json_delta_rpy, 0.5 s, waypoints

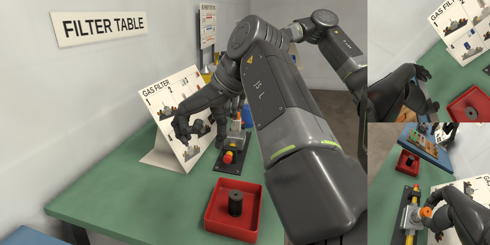R 466 -117 146, -1 0 -100, 34 94 0, 20, tips 15 29 124, 23 63 125, 6 63 125, -10 42 56, -22 42 51. L 479 215 217, 0 0 -100, -100 9 0, 60, tips 15 -10 124, 24 -84 125, 7 -84 125, -10 -40 66, -21 -39 60. Base. Camera 337 622 459, 37 -83 -42, -92 -38 -5

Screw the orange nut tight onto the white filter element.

{"right": {"position": {"x": 0.9, "y": 0.0, "z": 0.0}, "rotation": {"roll": -0.4, "pitch": -0.1, "yaw": 21.6}, "grip": 0.30, "thumb": {"thumb_x": 0.4, "thumb_y": -6.4, "thumb_z": 0.3}, "index": {"index_x": 0.2, "index_y": 6.8, "index_z": 0.3}, "middle": {"middle_x": 0.0, "middle_y": 6.3, "middle_z": 0.1}, "ring": {"ring_x": -0.2, "ring_y": -0.1, "ring_z": 0.1}, "little": {"little_x": 0.4, "little_y": 0.0, "little_z": 0.0}}, "left": {"position": {"x": -0.4, "y": 0.6, "z": -0.3}, "rotation": {"roll": -0.3, "pitch": 0.2, "yaw": 0.1}, "grip": 0.63, "thumb": {"thumb_x": 0.1, "thumb_y": -0.1, "thumb_z": 0.0}, "index": {"index_x": 0.0, "index_y": -0.2, "index_z": 0.0}, "middle": {"middle_x": 0.0, "middle_y": -0.1, "middle_z": 0.0}, "ring": {"ring_x": 0.0, "ring_y": -0.2, "ring_z": -0.5}, "little": {"little_x": 0.4, "little_y": -0.5, "little_z": -0.4}}, "base": {"forward": 0.1, "left": 0.2, "turn_left": 0.0}}
